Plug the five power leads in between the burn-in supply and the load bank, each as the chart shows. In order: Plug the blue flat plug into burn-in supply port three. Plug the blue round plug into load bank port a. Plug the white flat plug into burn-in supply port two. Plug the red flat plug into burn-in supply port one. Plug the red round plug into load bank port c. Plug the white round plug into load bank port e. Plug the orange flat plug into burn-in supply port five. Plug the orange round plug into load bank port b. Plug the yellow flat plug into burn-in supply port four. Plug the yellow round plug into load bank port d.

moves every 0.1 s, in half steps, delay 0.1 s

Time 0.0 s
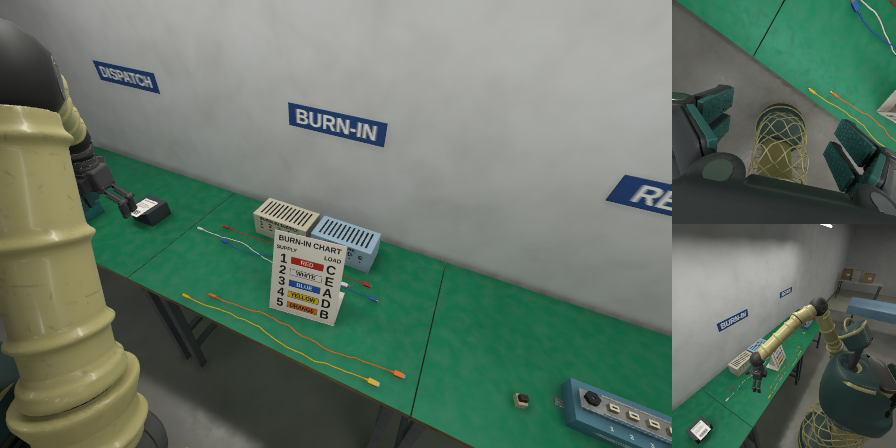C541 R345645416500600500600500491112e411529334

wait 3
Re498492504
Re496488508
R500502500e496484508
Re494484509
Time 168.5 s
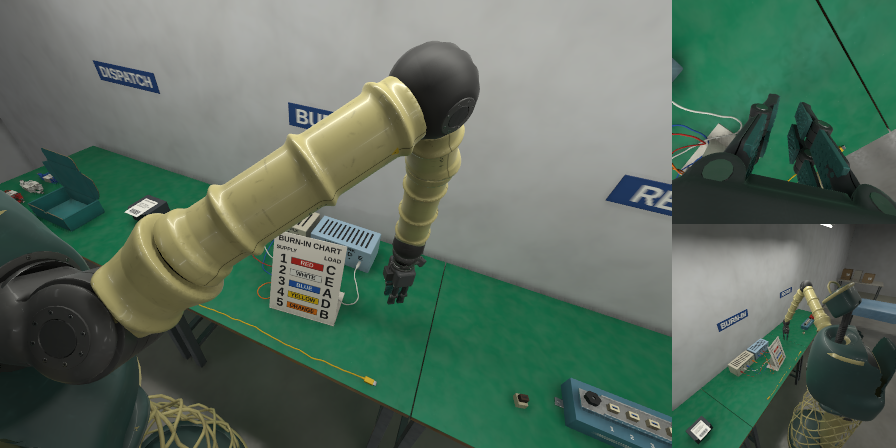C541 R555701389501600501512501401023e532532349

R464532406500532500500e496500512
R464536406500532500500
R461534413500530500500
R461536416498528501500
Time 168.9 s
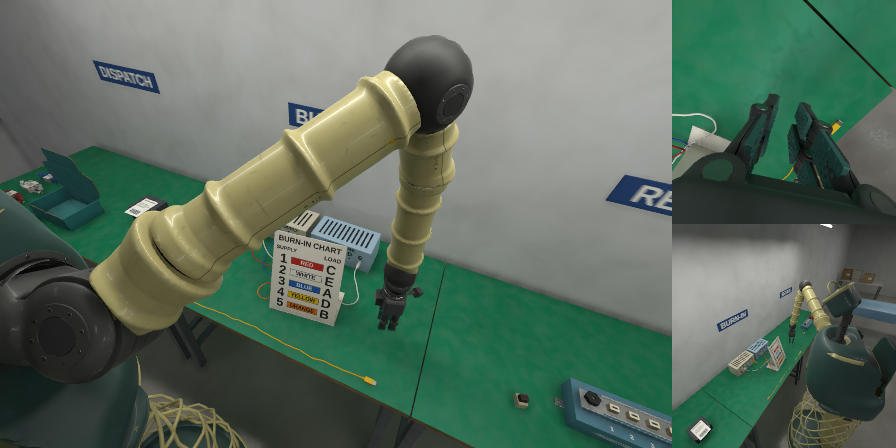C541 R548708369500600501488501401023e532533352

R460542418498526501500
R461550420500522500500
R466548431500518500500
R472540447500514500500
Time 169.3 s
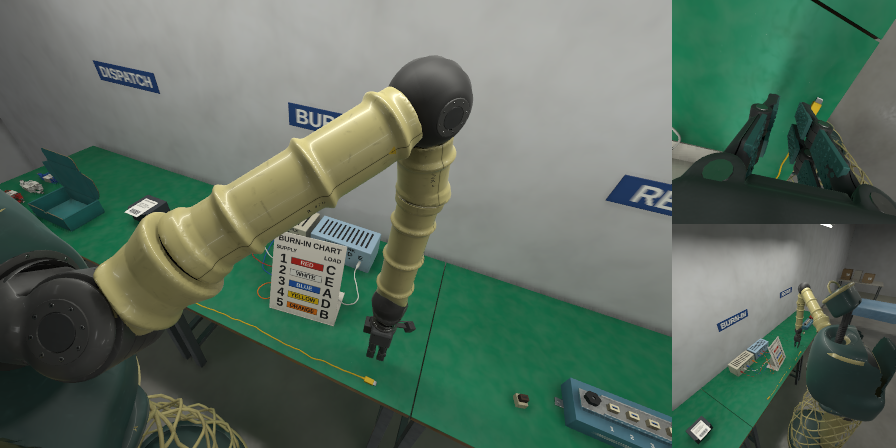C541 R539718351500600500470500405023e536542353

R478530464500510500500
R481522474500506500500
R488510486
hold
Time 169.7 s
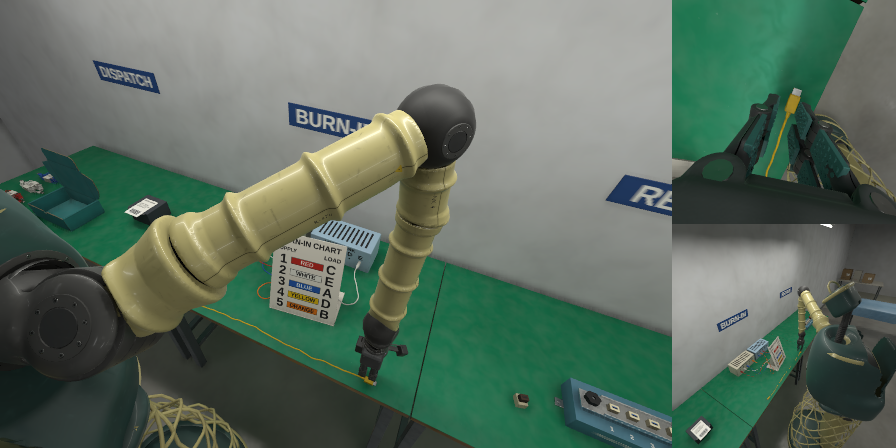C541 R535725344500600501463501407023e538547353

hold
hold
R493518500497504499503
R487534499497508499500
R489534498
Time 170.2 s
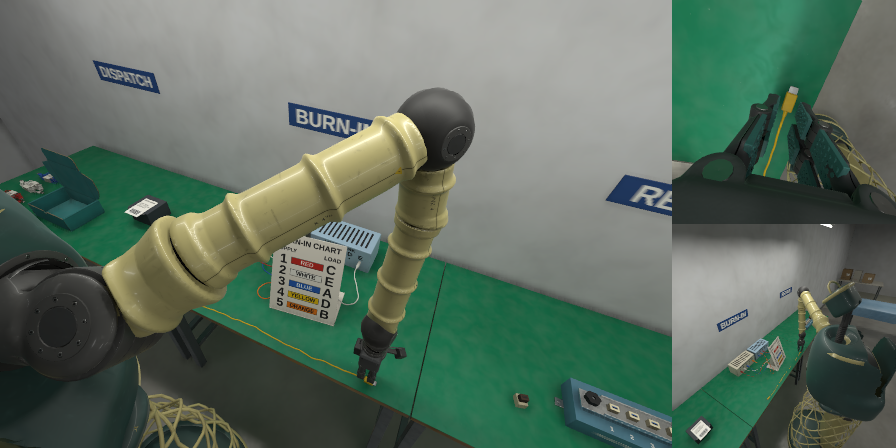C541 R534727344500600499462500408025e539551357

R496524498
R498512497
hold
hold
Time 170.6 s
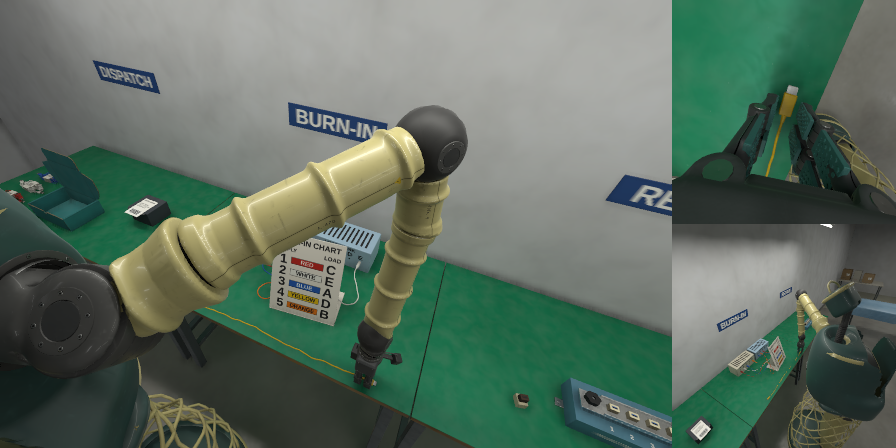C541 R534732343500600499460499408026e540555357

hold
hold
hold
R498502501
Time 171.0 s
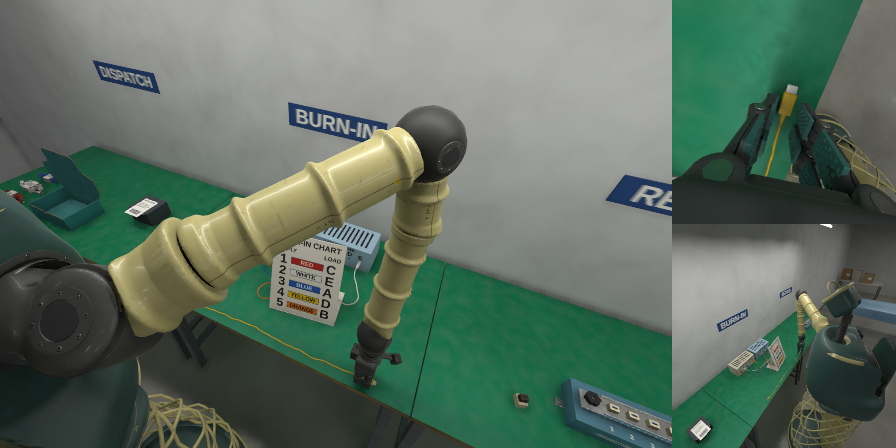C541 R534732343500600499460499408026e540555358

R497506502
R498510501
R500508500
R500504500
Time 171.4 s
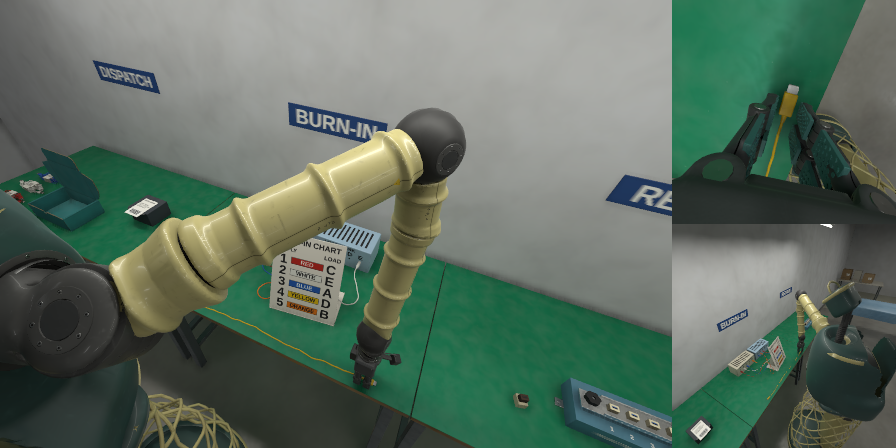C541 R533734344500600499460499408026e540557358

R498504501
R497504499
R497498499
hold
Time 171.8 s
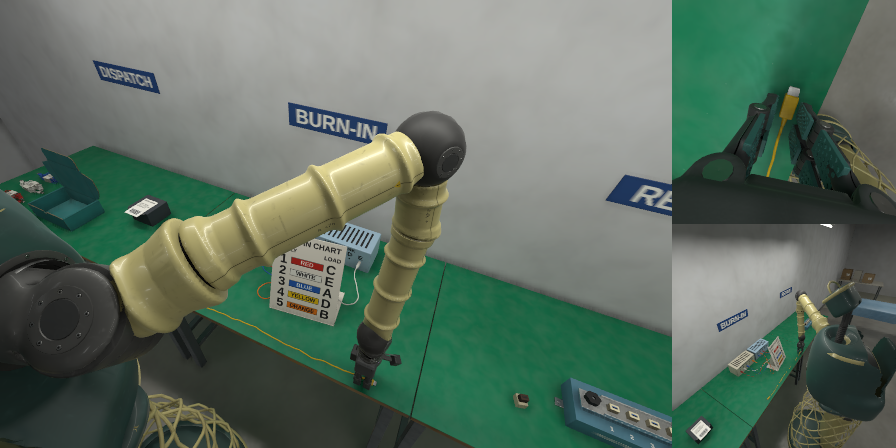C541 R534734344500600500460500408026e540557358

hold
hold
hold
hold
R499498498500500500474
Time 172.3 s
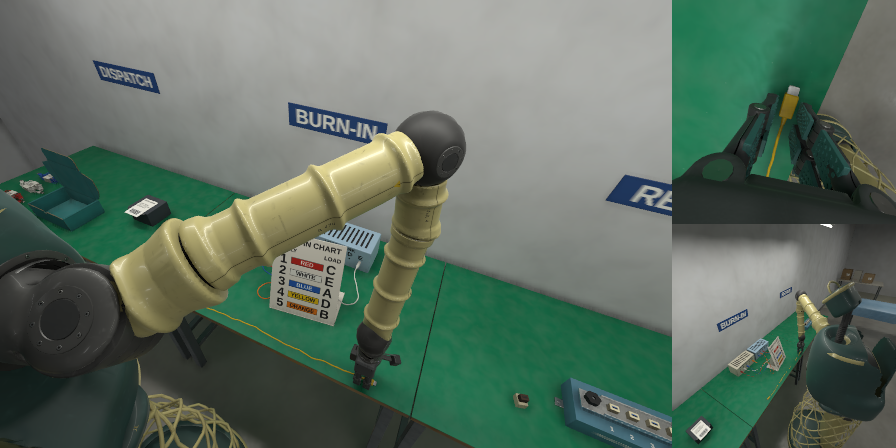C541 R533734344500600499460500408026e540557358

hold
R497498499
R497498499
hold
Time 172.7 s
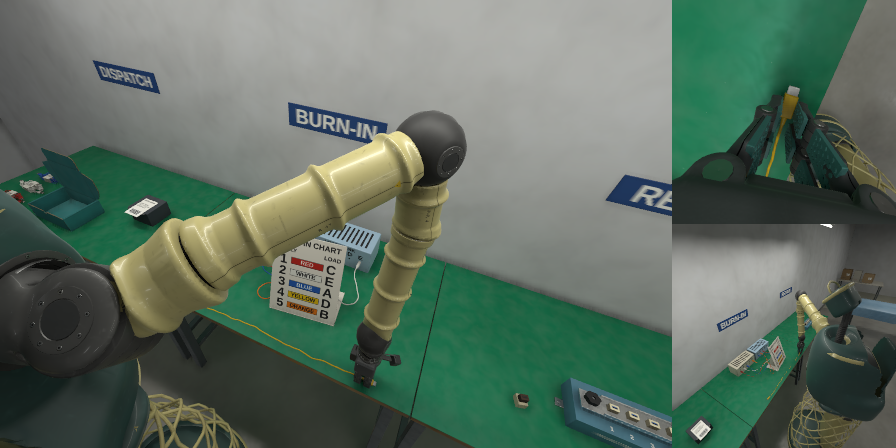C541 R533734343500600499460499408015e540557358

hold
R499480506500498500500
R500460514
R497442528500496500500
R489432538500494500500
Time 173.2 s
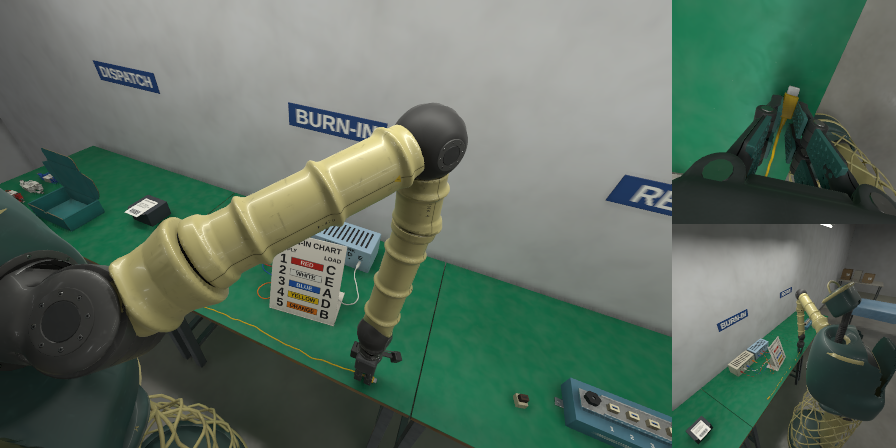C541 R534728346500600499461500408015e537549358

R477422556500494500500
R469420569500494500500
R462424576500494500500
R456430575
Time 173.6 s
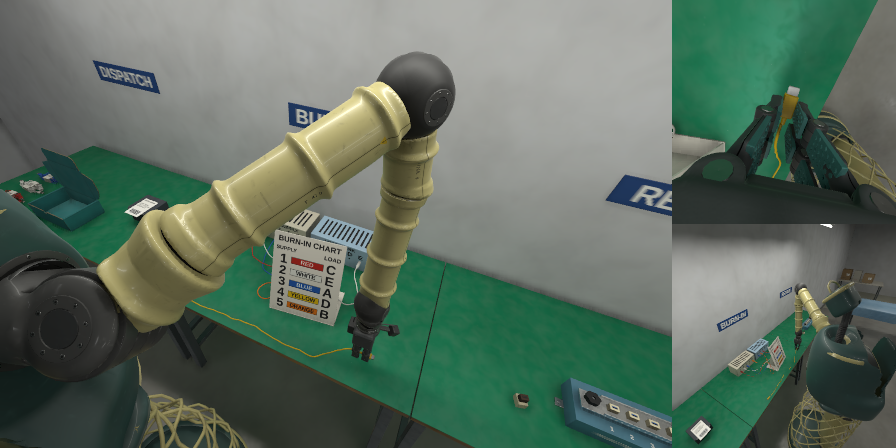C541 R529712359500600500466500406015e525532363

R450440574500496500500
R440450569500494500500
R421464562501494502500
R404474554501494502500
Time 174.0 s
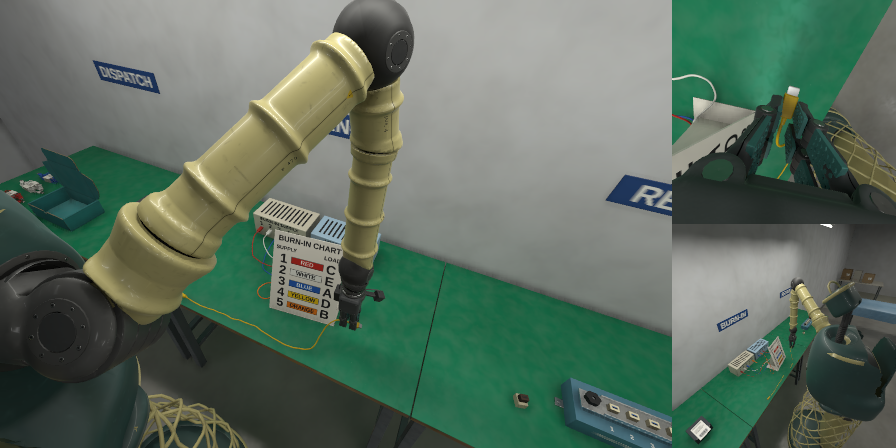C541 R517700374501600500469500405015e509521373

R395484548500492500500
R393488542500492500500
R395490541501492502500
R395490541501492502500
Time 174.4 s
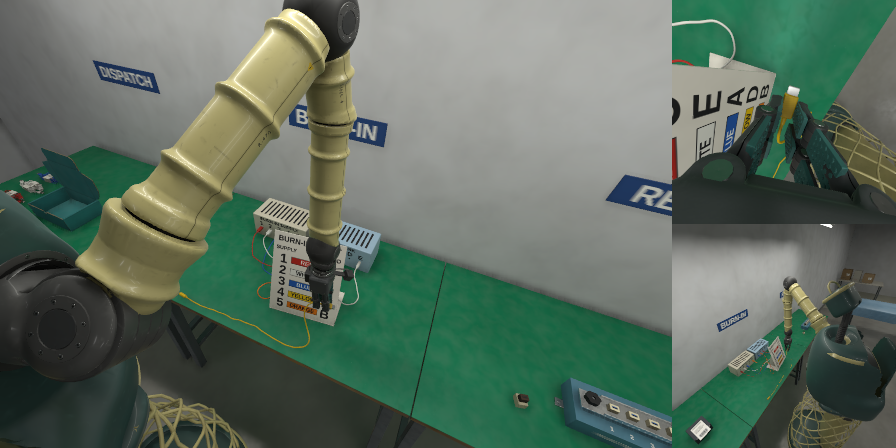C541 R494696384501600500474500403015e489518388

R395490541499492503500
R394490544499492503500
R396492545501490502500
R398496546501488502500
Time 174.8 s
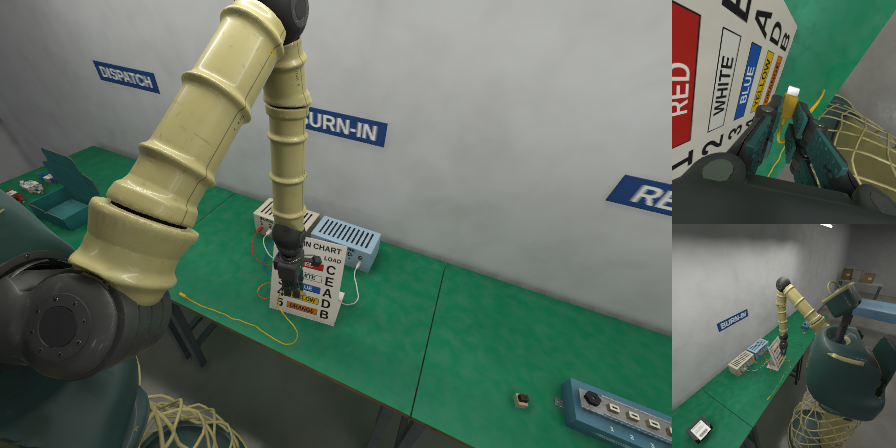C541 R472694393501600499480499402015e468516398

R399498547501488502500
R401498549501488502500
R399500550501484502500
R398502553501482502500
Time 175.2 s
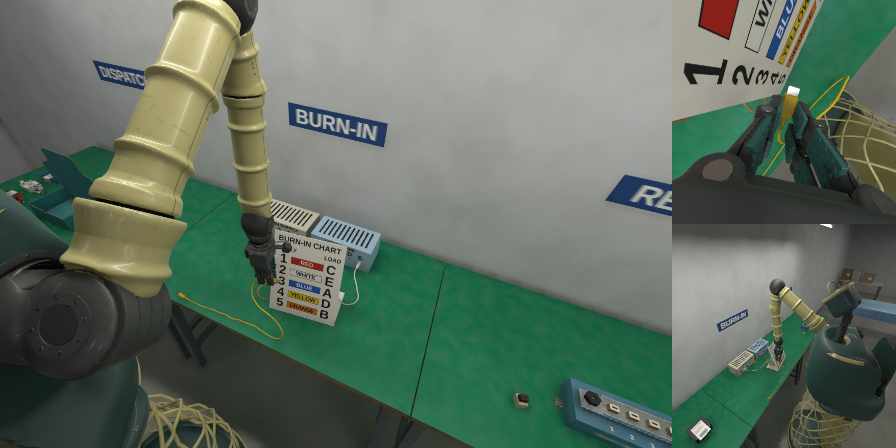C541 R450694404501600500490500401015e446516405

R403502560501480502500
R409502565501478502500
R412502566499474503500
R413504567501472502500
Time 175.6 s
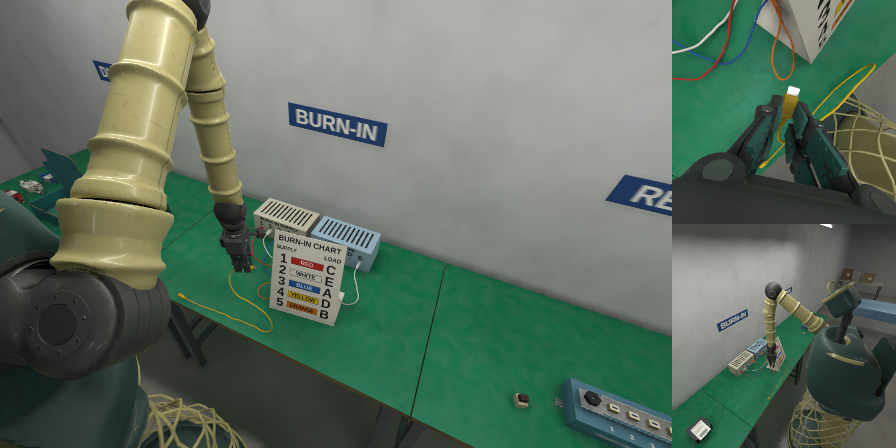C541 R429694417501600500506500400015e426517407

R420508572501470502500e446516509
R430510575500466500500e466522513
R453514574500462500500e487524516
R476516569501462502500
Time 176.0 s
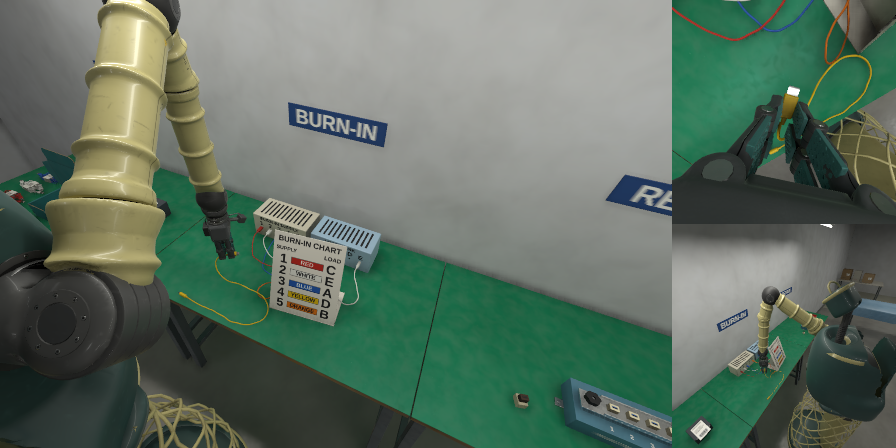C541 R412696432501600499530499405015e417522410

R500520562501462502500
R520522559501462502500
R533524560501462502500
R539524563502462499500
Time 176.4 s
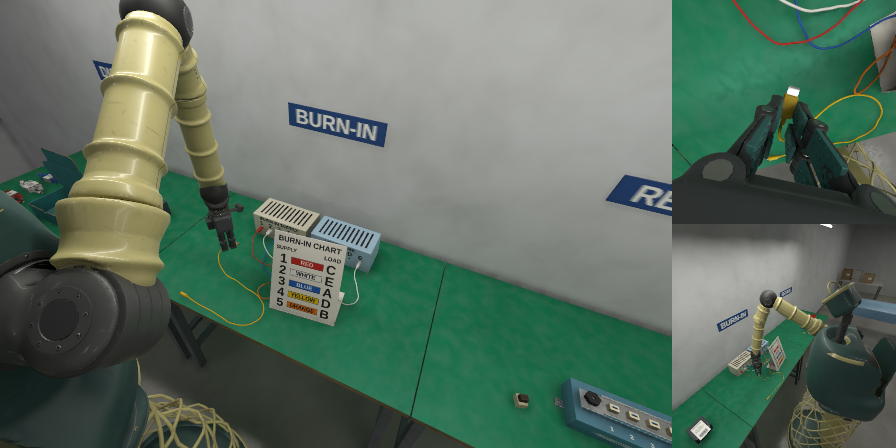C541 R413701446500600499556500417015e425529415

R543526565502462499500
R548530564502462499500
R560536561500462500500
R574542554501464502500
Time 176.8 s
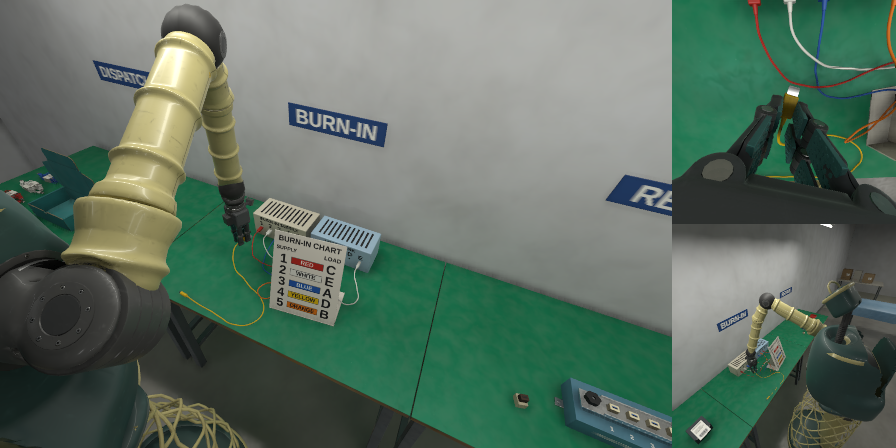C541 R423707460500600500578499437015e439539420

R589546540503470501500
R595546524502476499500e585552506
R586542510502482499500
R573536502502488499500
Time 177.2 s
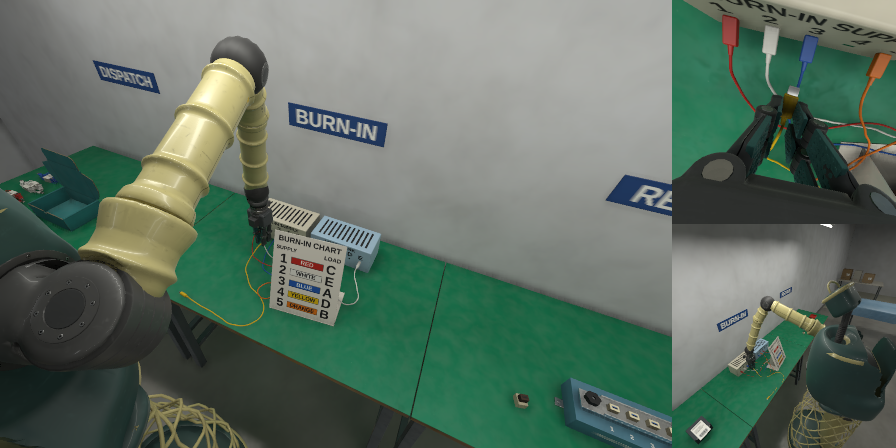C541 R443717468500600499589500455015e459551421

R555526500502492499500
R536518500500494500500
R516506499
R503500498
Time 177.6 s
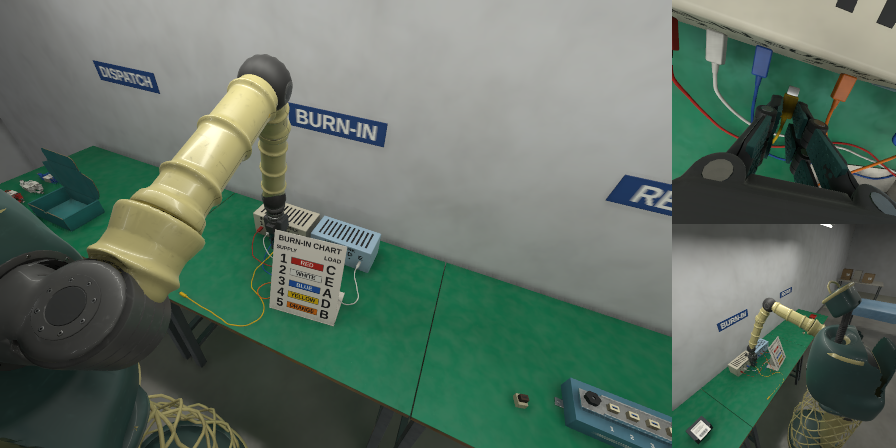C541 R453723468500600500592500460015e466555421

hold
hold
hold
hold
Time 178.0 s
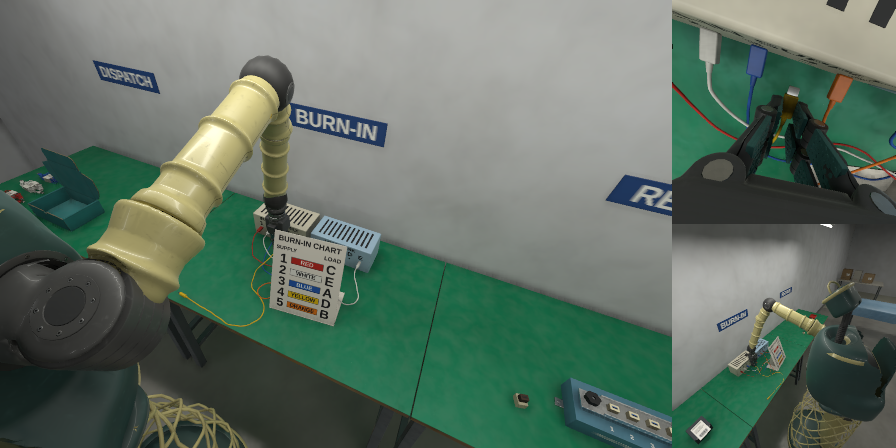C541 R453723468500600500592500460015e466555421

hold
R506500513502500499500
R511502524
R511504524
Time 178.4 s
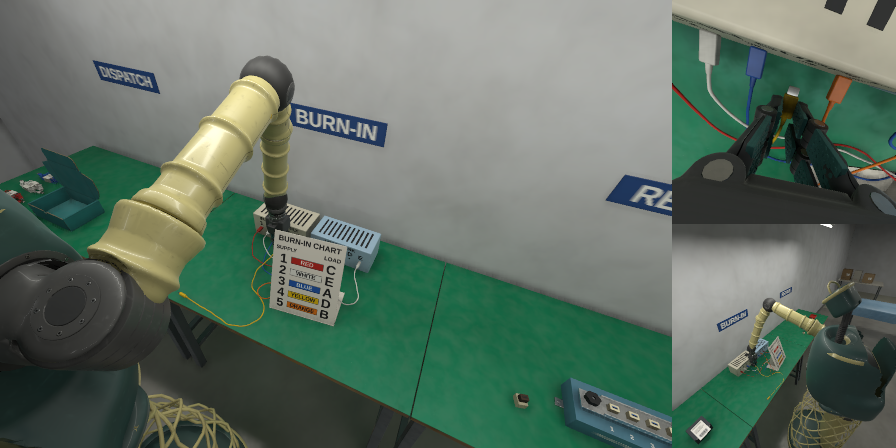C541 R454723470500600500592500460015e466556421

R508504519
R505502511
hold
hold
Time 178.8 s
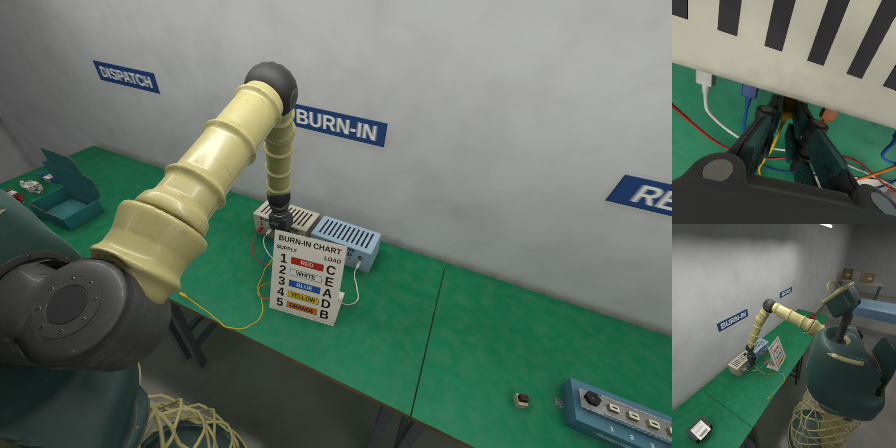C541 R456723473500600500592500460015e468558421

hold
hold
R500498500
R501496502
R501496504
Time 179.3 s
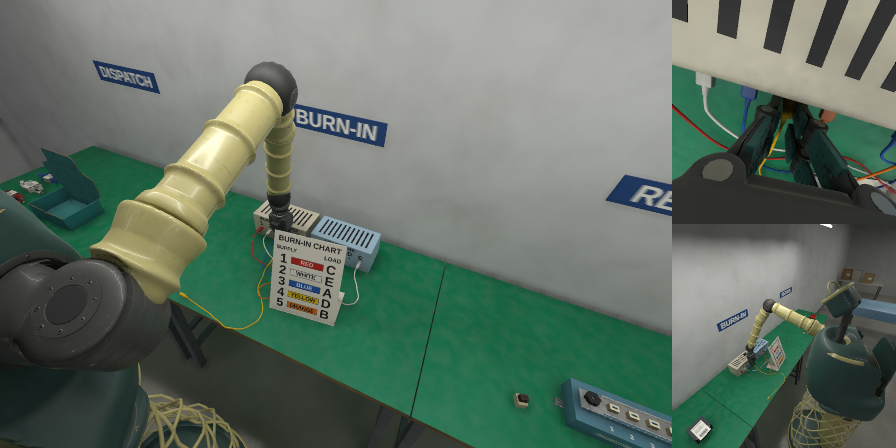C541 R456723473500600501592500460015e468557421

R501498504
R503500505
R504500507
R503502508
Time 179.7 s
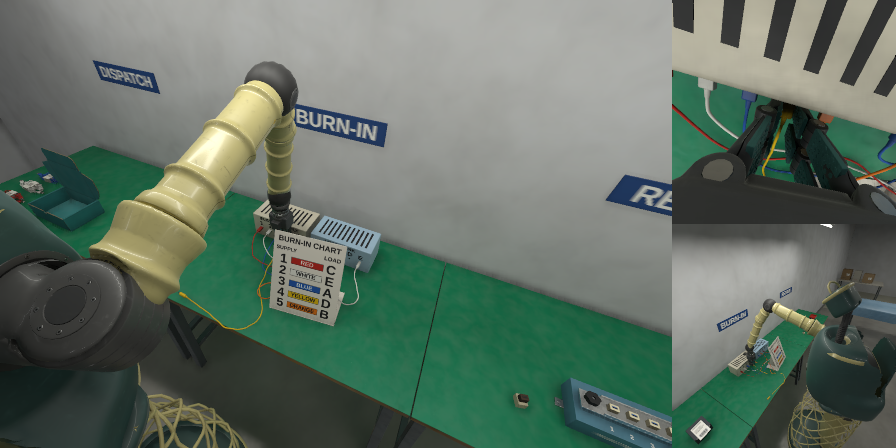C541 R456723474500600501592500460015e468558421

R504502509
R503500512
R503500512
R504500514
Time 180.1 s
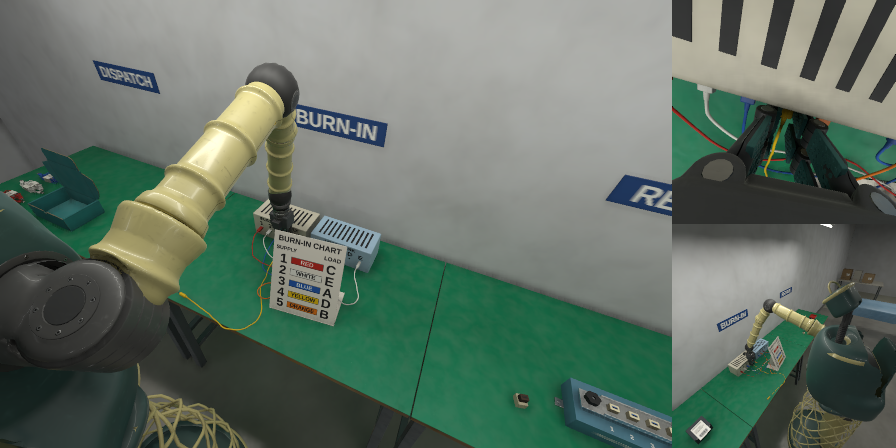C541 R457723475500600500592500460015e469558421

R506500516
R506500516
R504500514
hold
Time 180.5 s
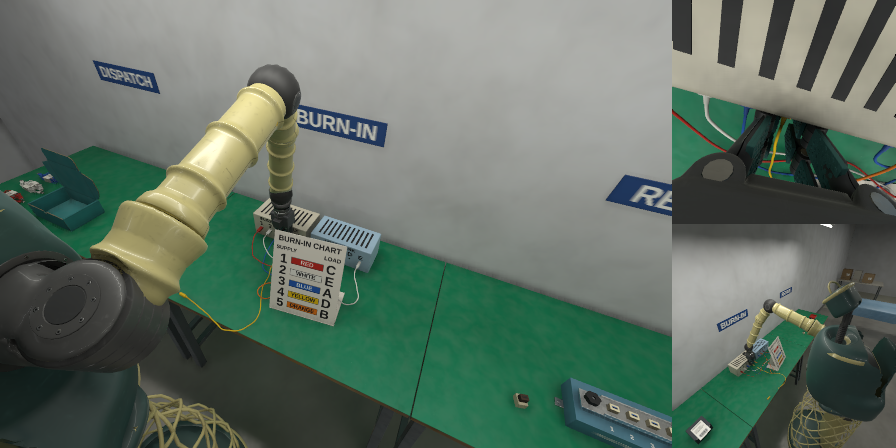C541 R457723476500600499592500460015e470559421

hold
hold
R503500508
R499500503
R499500498
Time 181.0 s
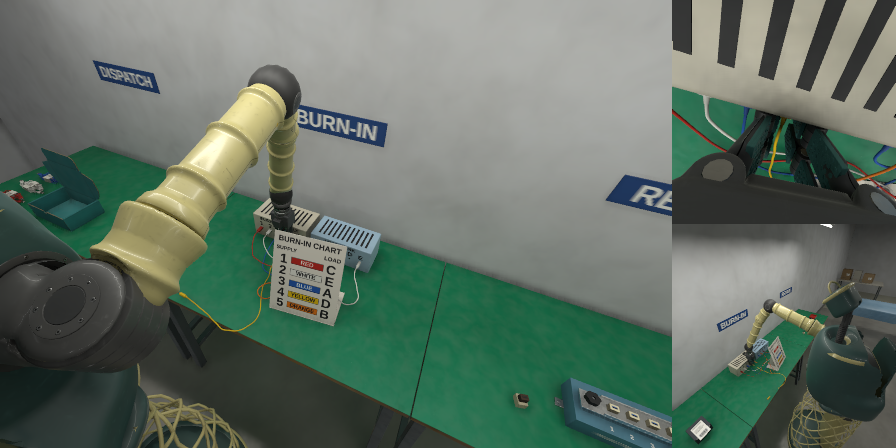C541 R457723476500600500592500460015e469559421

R497500495
hold
hold
hold
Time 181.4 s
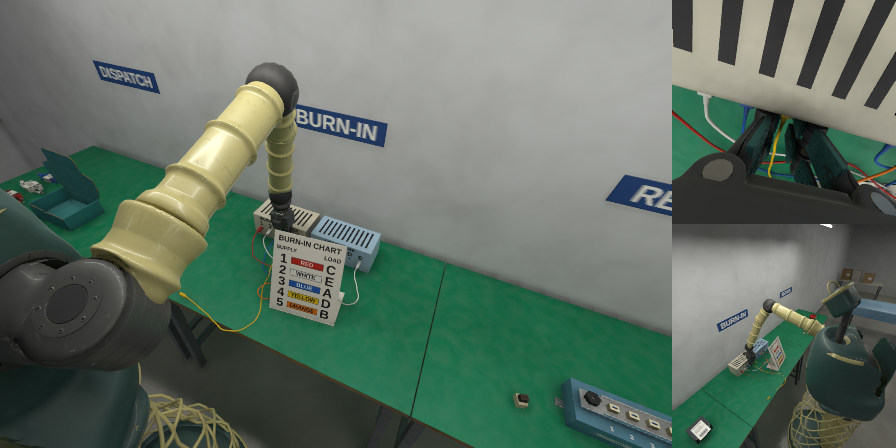C541 R457723476501600501592500460015e468558421

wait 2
R498500497500500500515
R499498498500500500509
R500498500
hold
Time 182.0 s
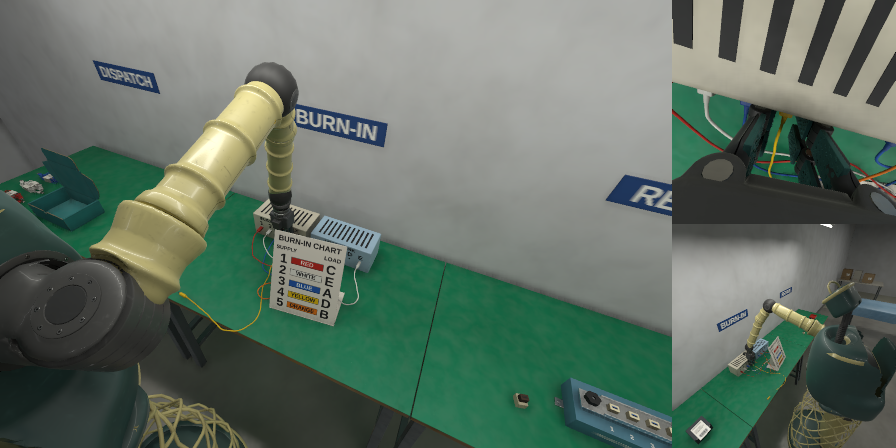C541 R457722476501600501592500460024e468558421

hold
hold
hold
R495482496498498501500
R488466493498496501500e511474488
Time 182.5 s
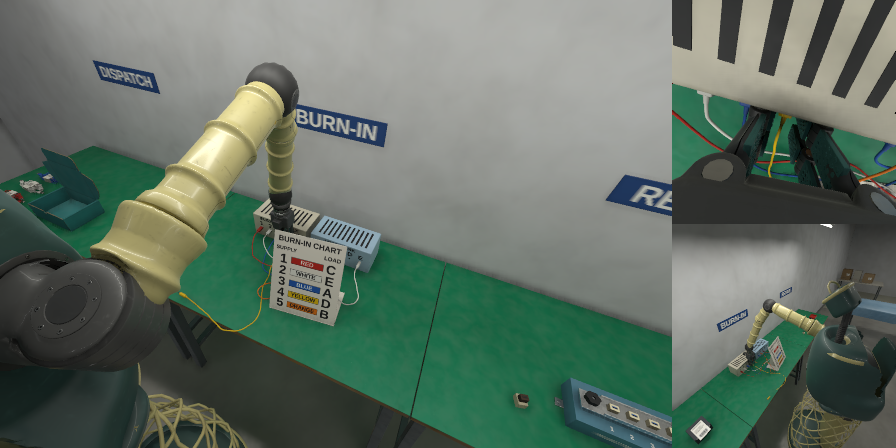C541 R457722475500600501592500460024e469557420

R473450484500490500500
R455448472498482501500
R435456467498472501500
R425472463500468500500
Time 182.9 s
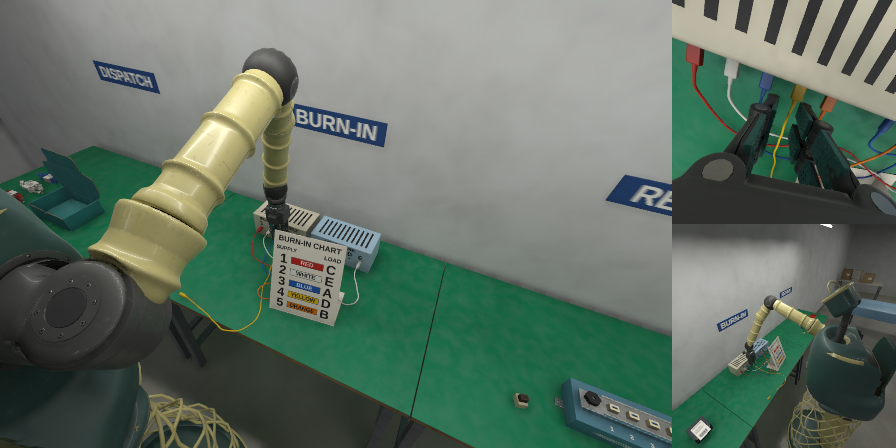C541 R450712471500600500595500470024e466547418

R450488475500478500500e486484497
Re529506493
R502502499e549518491
Re551518490
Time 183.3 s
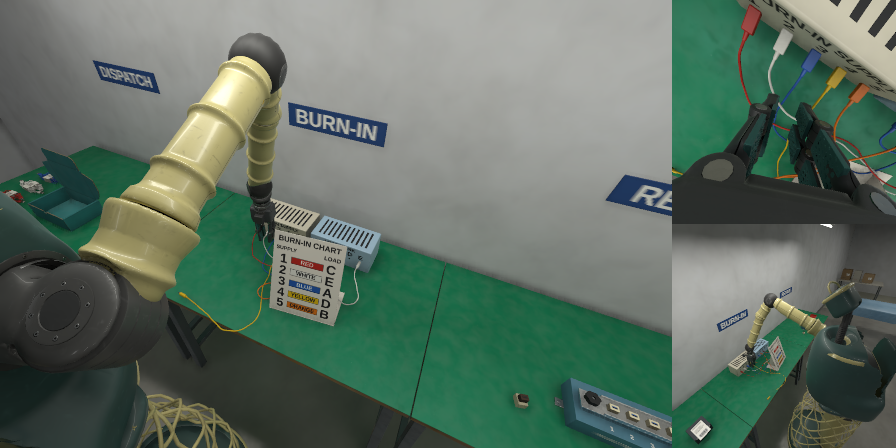C541 R441710467500600500598500483024e467546417

R497500499500498500500e547518491
R468492488500486500500e517504496
R436486473500472500500e478486503
R417486466500464500500e453480509
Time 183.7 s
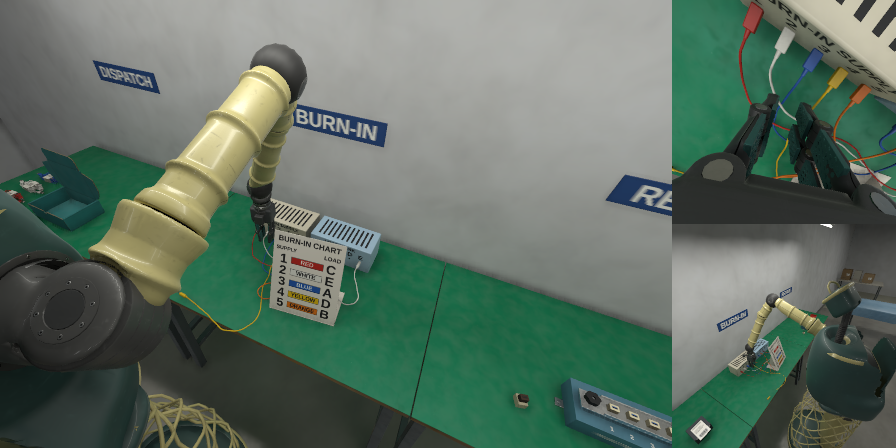C541 R437709465499600500599501490024e470546416

R415488463500462500500e449482510
R419492458500462500500e450482507
R426496453500464500500e450484507
R428498449500464500500
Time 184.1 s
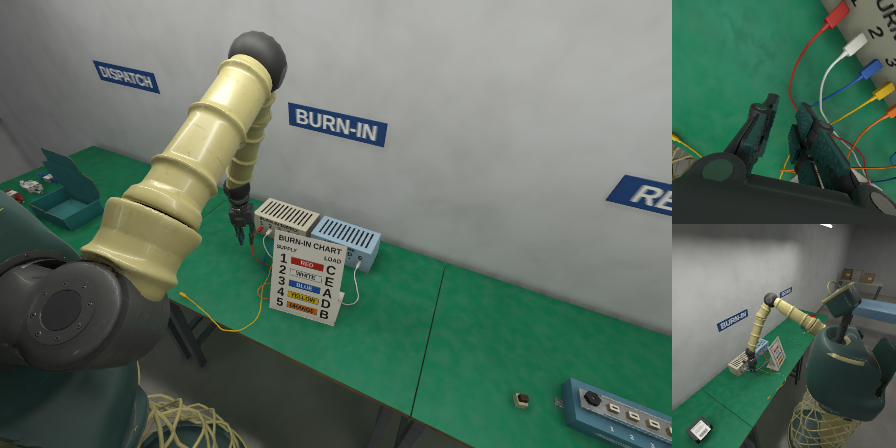C541 R420707457500600500598500518024e459542418

R427500448500462500500
R427506445498462501500
R429510444498462501500
R435516445500462500500e429500509
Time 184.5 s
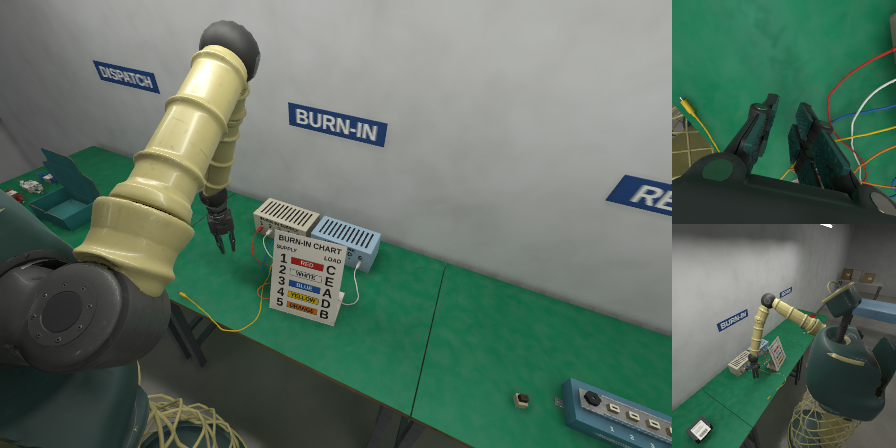C541 R404708445500600500590500545024e443540420

R438520443500462500500e423502508
R437522438498462501500
R441526436500464500500e407508504
R443532428500464500500e412518505
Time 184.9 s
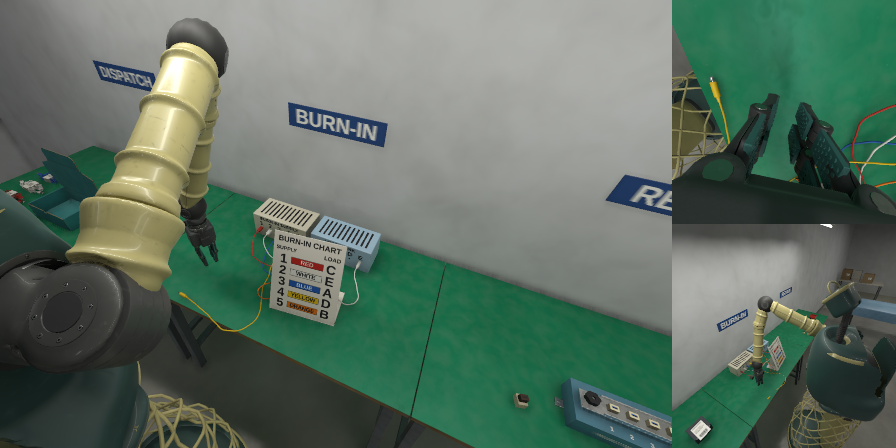C541 R390712433500600500573500568024e424541421

R445536421500464500500e439530509
R454536427500468500500e460538512
R464536442498474501500
R474532457498482501500
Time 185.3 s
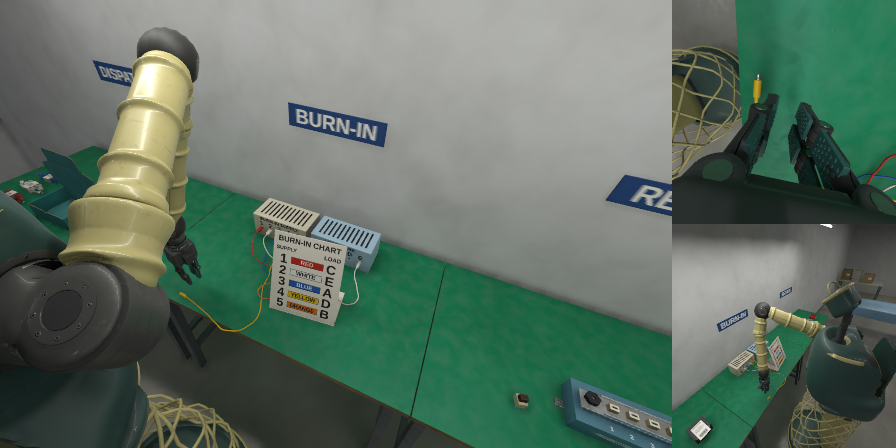C541 R380720417500600500554500584024e413548423

R479524468500488500500
R488512482501492502500
hold
hold
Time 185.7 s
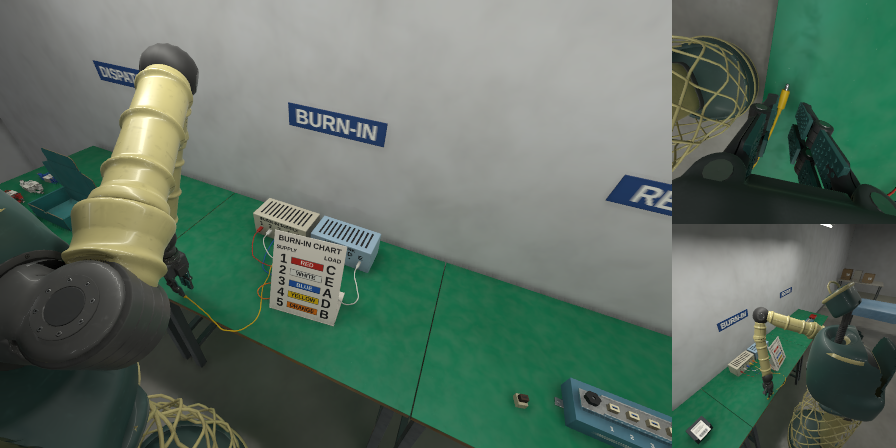C541 R376724411499600500546500589024e414553425

R500500500
hold
R502514496499502498500
R508532490501506497500
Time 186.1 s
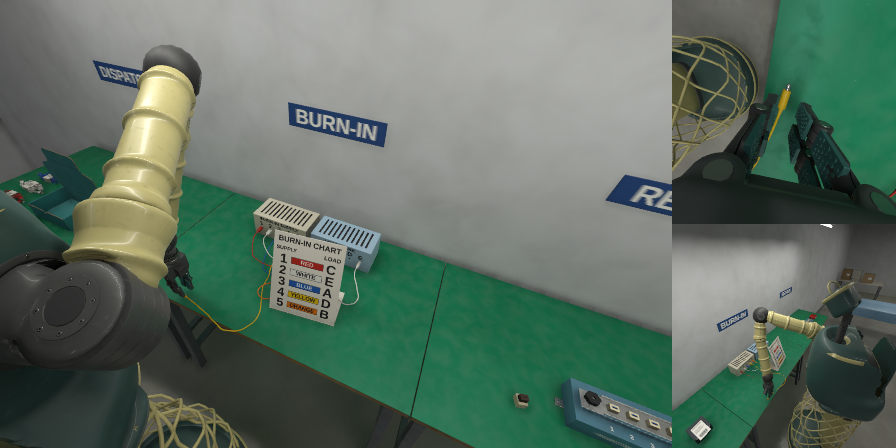C541 R376725411499600500546500589024e414554425

R506538491
R504532495
R501518497
hold
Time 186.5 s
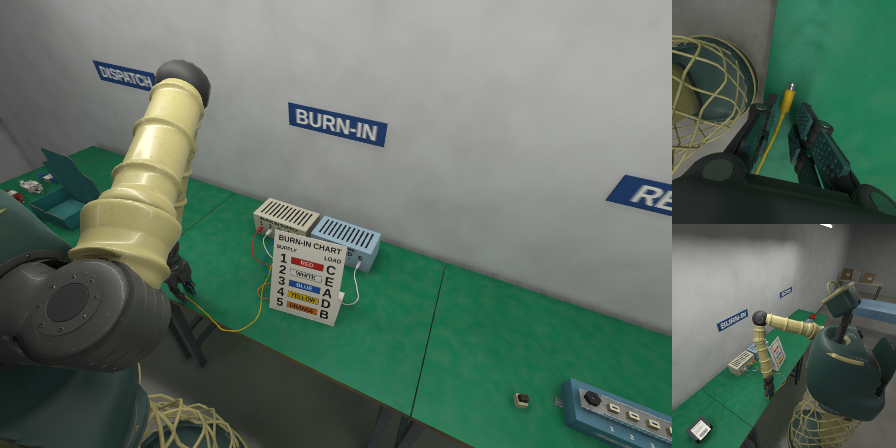C541 R377732410500600500549500587024e417562428

hold
hold
hold
R500504500
